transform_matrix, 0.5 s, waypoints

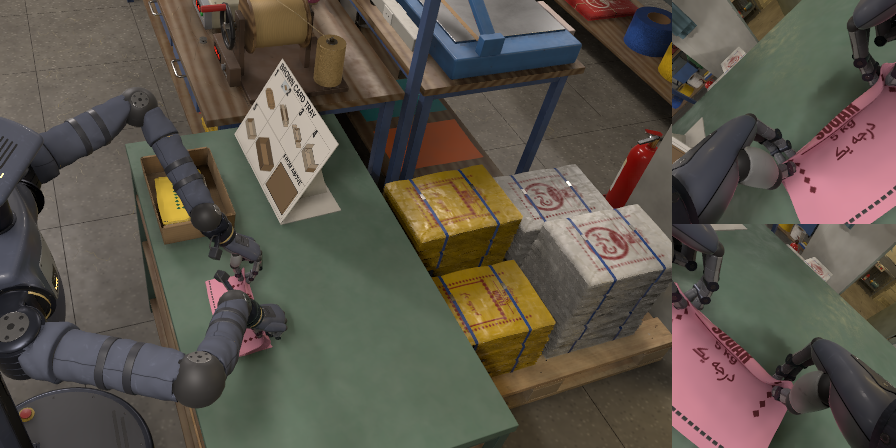R 559 -112 869, -7 7 -100, 98 20 -6, 0, tips 16 38 124, 25 53 125, 8 51 125, -10 43 56, -22 41 51. L 560 70 869, -7 -6 -100, -98 19 6, 2, tips 17 -38 124, 24 -56 126, 6 -54 124, -11 -43 56, -22 -42 51. Base. Camera 245 -1033 2270, 31 62 -72, 93 -34 11
right matrix: -0.198 0.978 -0.071 0.559 0.977 0.203 0.067 -0.112 0.079 -0.056 -0.995 0.869; gripper: 0.000; thumb: 0.016 0.038 0.124; index: 0.025 0.053 0.125; middle: 0.008 0.051 0.125; ring: -0.010 0.043 0.056; little: -0.022 0.041 0.051
left matrix: -0.185 -0.980 -0.072 0.560 -0.980 0.189 -0.060 0.070 0.072 0.059 -0.996 0.869; gripper: 0.002; thumb: 0.017 -0.038 0.124; index: 0.024 -0.056 0.126; middle: 0.006 -0.054 0.124; ring: -0.011 -0.043 0.056; little: -0.022 -0.042 0.051
base: 0.000 0.000 0.000

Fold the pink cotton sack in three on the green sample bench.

right matrix: -0.198 0.978 -0.068 0.559 0.977 0.203 0.066 -0.113 0.079 -0.054 -0.995 0.868; thumb: 0.017 0.061 0.115; index: 0.021 0.042 0.121; middle: 0.005 0.041 0.120; ring: -0.010 0.042 0.056; little: -0.021 0.041 0.051
left matrix: -0.192 -0.980 -0.058 0.561 -0.979 0.196 -0.063 0.071 0.073 0.045 -0.996 0.868; gripper: 0.000; thumb: 0.018 -0.061 0.115; index: 0.021 -0.043 0.121; middle: 0.005 -0.046 0.120; ring: -0.010 -0.043 0.056; little: -0.021 -0.042 0.051
